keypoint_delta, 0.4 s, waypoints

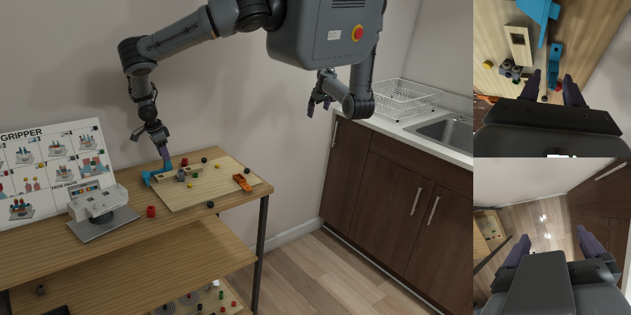R 423 611 1676, 4 95 31, 82 -21 54, 94. L -263 696 1313, 24 96 12, -46 0 89, 44. Base. Camera 775, 2 47 88, 100 -4 0

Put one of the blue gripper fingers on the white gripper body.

R500500500 L508532504499499500499500500 B500500500
